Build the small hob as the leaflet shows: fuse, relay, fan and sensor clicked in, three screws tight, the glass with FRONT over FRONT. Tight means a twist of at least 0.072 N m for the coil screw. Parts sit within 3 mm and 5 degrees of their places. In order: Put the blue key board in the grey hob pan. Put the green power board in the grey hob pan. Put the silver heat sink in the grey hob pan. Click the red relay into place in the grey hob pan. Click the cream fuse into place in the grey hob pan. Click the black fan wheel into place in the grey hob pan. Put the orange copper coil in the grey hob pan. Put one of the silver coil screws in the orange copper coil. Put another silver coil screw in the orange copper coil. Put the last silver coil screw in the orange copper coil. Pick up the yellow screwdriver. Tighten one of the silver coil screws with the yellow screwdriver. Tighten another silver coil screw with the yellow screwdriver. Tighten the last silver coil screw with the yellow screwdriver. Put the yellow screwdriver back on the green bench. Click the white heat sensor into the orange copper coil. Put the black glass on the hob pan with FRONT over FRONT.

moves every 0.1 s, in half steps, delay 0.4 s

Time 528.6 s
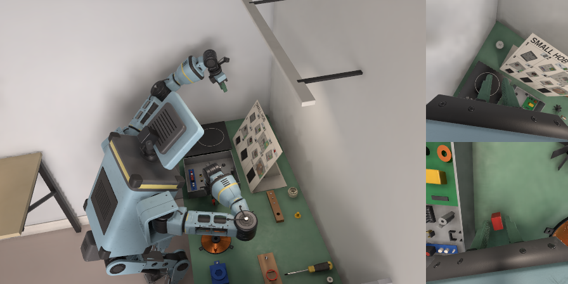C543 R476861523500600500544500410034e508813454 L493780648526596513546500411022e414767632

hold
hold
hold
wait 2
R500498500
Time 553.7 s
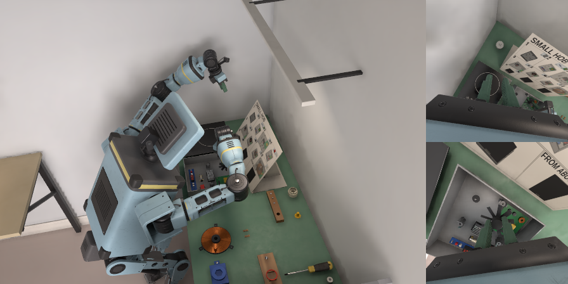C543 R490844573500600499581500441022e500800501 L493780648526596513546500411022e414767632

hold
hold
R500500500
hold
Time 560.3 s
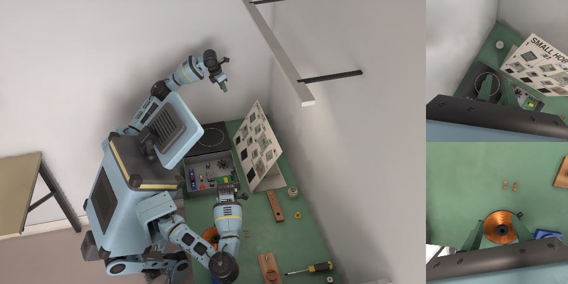C543 R491843480500600500551500414059e485804405 L493780648526596513546500411022e414767632

B492509483
B486517468
B483522459
B484521462
B489514474
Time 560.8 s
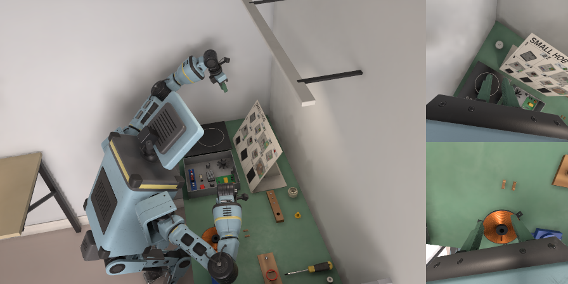C543 R489843478500600500549500413059e481804404 L495780646526596513544500410022e414767632

hold
hold
hold
hold
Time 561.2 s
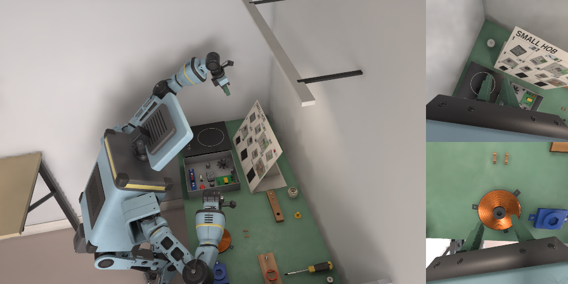C543 R474843471500600500539500408059e460804398 L498780638528596510535499406022e418767632

hold
hold
hold
R500512500
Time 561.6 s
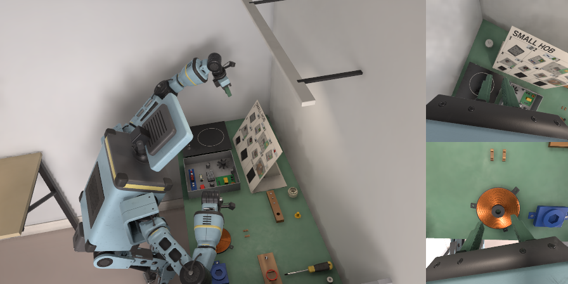C543 R475843471500600500539500408059e460804398 L499780637527596510535500406022e418767632

R500528500
R498542499
R500550500
R500548500
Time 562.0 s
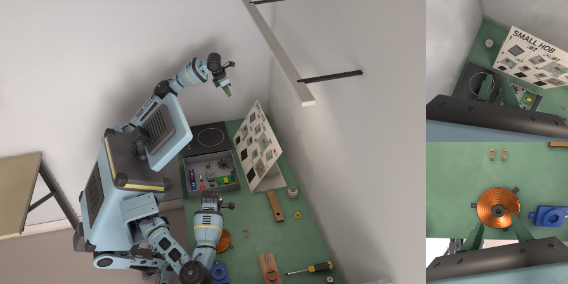C543 R475844471500600500539500408059e460804397 L499780637528596510535500406022e418767632

R498540499
R498526499
R500516500
R502508501
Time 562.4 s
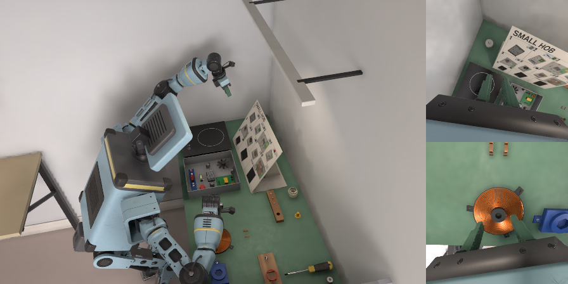C543 R475854471500600500539500408059e459807397 L499780637528596510535500406022e418767632

hold
hold
hold
hold
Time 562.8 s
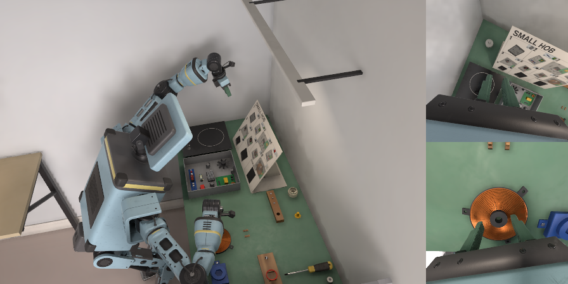C543 R475858471500600500539500408059e458808396 L499780637528596510535500406022e418767632

R501510496500500500494
R502520492
R502522494
R501516498
R500510500
hold
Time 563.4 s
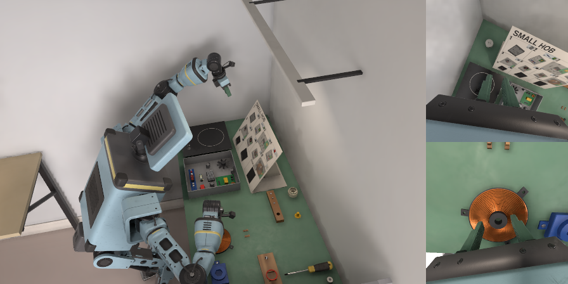C543 R475860470500600499539500408053e458808396 L499780638528596510535500406022e418767632

hold
R500498500502500501460
R500498500502500501460
R500500500500500500460
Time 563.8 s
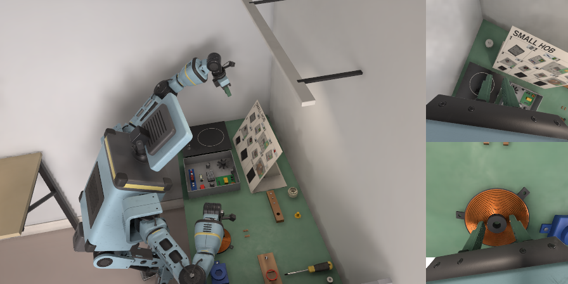C543 R476863470500600499539500408053e457809396 L499780638528596510535500406022e418767632

R500500500500500500461
R500498500
R500488500
R500472500
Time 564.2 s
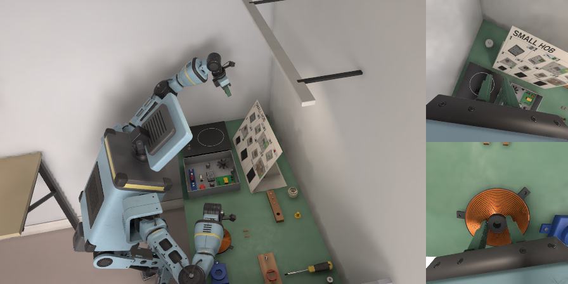C543 R475863470500600500539500408039e457809395 L499780637528596510535500406022e418767632

R500458500
R500452500
R500462500
R502474501
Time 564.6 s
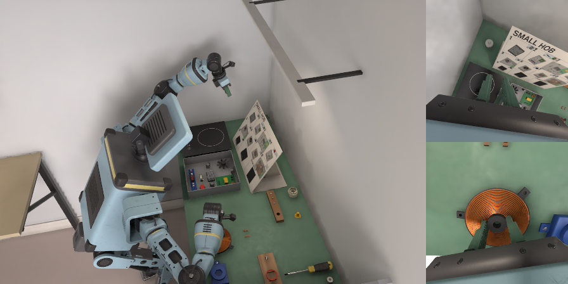C543 R475860470500600500539500408039e457808395 L499780637527596510535500406022e418767632

hold
R500496500
hold
hold
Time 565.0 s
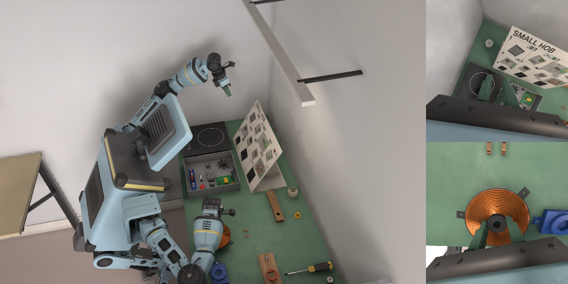C543 R475852470500600500539501408039e457806396 L499780637528596510535500406022e418767632

hold
R501494517498496499500
R502486534498492499500
R503478558500488500500e557492552
R503474576500484500500
R503470591500482500500
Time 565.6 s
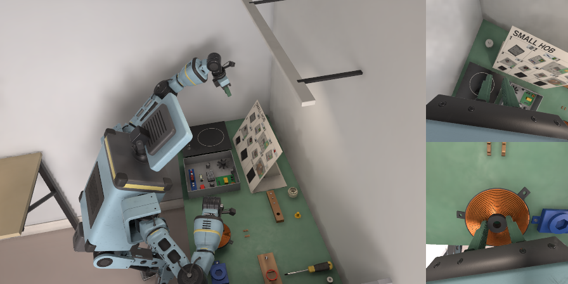C543 R475851470500600500539500408039e459807397 L499780637528596510535500406022e418767632

R502472599500480500500
R502480601501480498500
R502486601503480499500
R503494604502480501500e545490604
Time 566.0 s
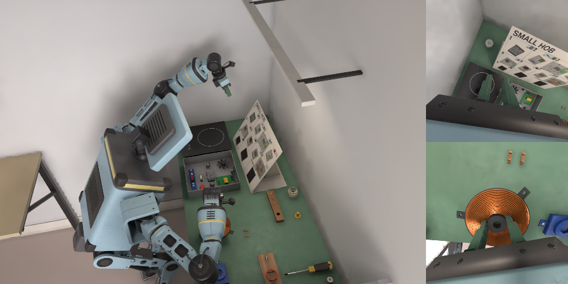C543 R476847484500600499549500413039e474805412 L499780637528596510535500406022e418767632

R503498604500480500500
R503500604500480500500
R503502604500480500500
R503502604503480499500
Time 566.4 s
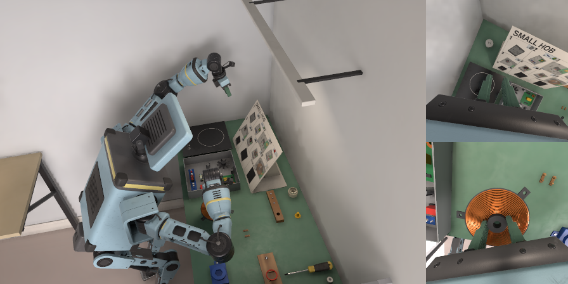C543 R477843506500600500561500421039e487804435 L499780637527596510535500406022e418767632

R503502604503480499500
R503504604501480498500
R503504604500480500500e491492600
R503502595502480501500e487490588
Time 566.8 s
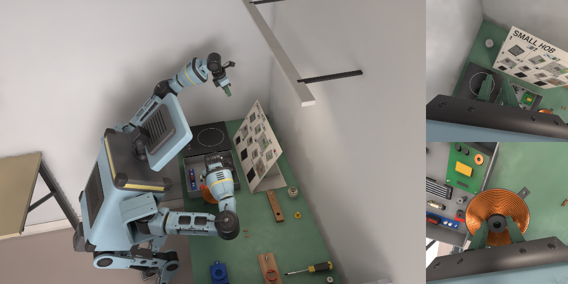C543 R478843529499600499573500431039e491804458 L499780638527596510535500406022e418767632

R504500585503482499500
R505500571503486499500
R503500556501490498500
R503500537501494498500
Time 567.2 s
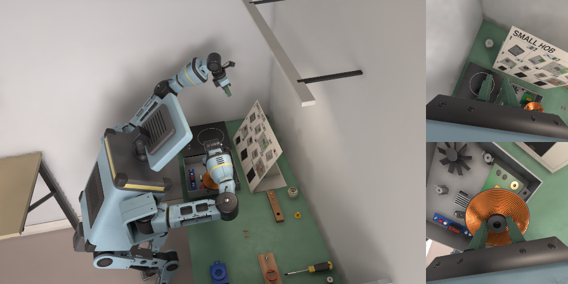C543 R478844551499600499582500443039e490803480 L499780638527596510535500406022e418767632

R502500521500496500500
R501500509
hold
R500498500
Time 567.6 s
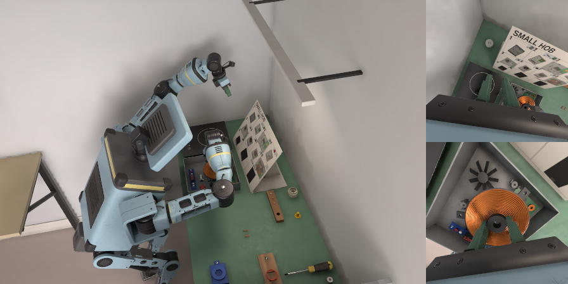C543 R479844566500600500587500451039e486802492 L499780638527596510535500406022e418767632

hold
hold
R501514498
R501528496
R501530496
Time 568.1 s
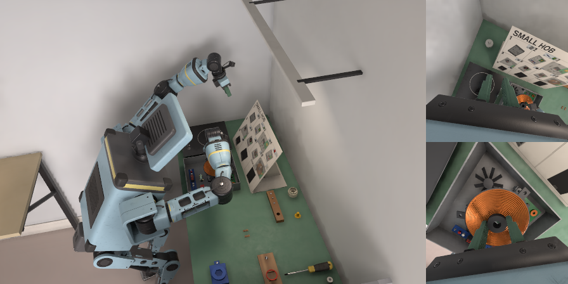C543 R479844568500600500588500452039e486802493 L499780637527596510535500406022e418767632

R503524499
R500522500
R497518501
R499514502
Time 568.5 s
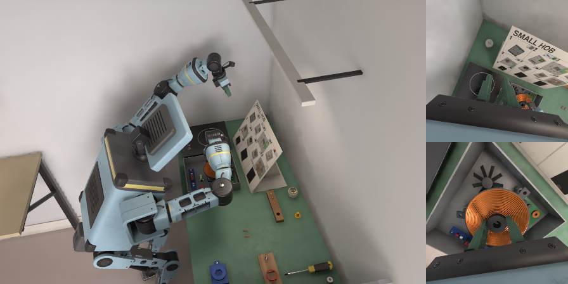C543 R479849567500600500588500452039e486805492 L499780637527596510535500406022e418767632

R500512500
hold
hold
hold
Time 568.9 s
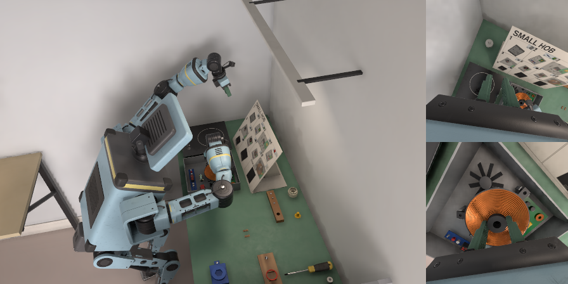C543 R479853567500600500588500452039e486808492 L499780638528596510535500406022e418767632

hold
hold
R500502500501500498514
R500502500501500498511
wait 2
R501492498
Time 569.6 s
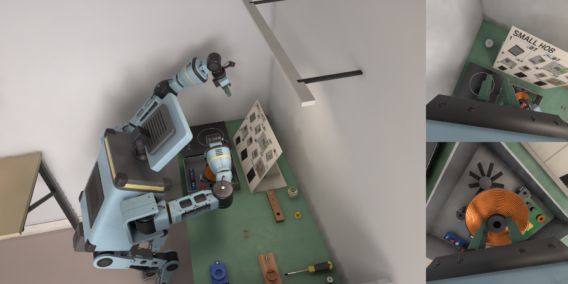C543 R479854567499600500588501452039e486808491 L499780638528596510535500406022e418767632

R501474498
R506458489e504470489
R513450473500498500500
R523458448500498500471
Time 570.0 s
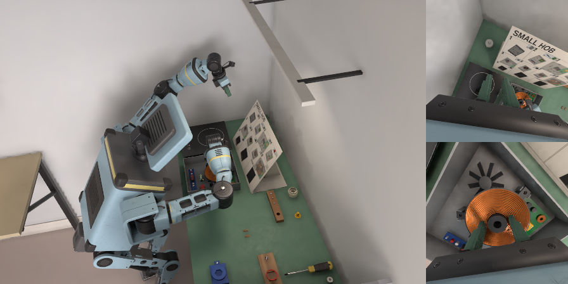C543 R479854567500600500588500452050e486808491 L499780638528596510535500406022e418767632

R533476422499498502500
R540490406499498502500
R542498400498496499500
R543500398498496499500e509502400
